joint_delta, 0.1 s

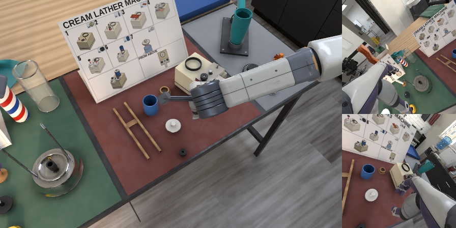R joints 107 42 -119 113 59 -80 112, 556 -216 141, 0 0 -100, 83 -56 0, 38, tips 15 21 125, 24 73 125, 6 73 126, -10 40 66, -22 39 59. L joints 96 47 -57 101 71 -103 46, 564 233 408, 0 0 -100, -100 0 0, 96, tips 15 12 123, 21 -106 124, 4 -106 125, -13 -107 122, -28 -104 102. Torso joints 679. Camera 227 82 794, 45 -29 -84, -54 -84 0

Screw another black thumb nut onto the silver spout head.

R498505493537470533472501t500500500i500500500m500500500r500500500l500500500 L502499500498500498499500 T499
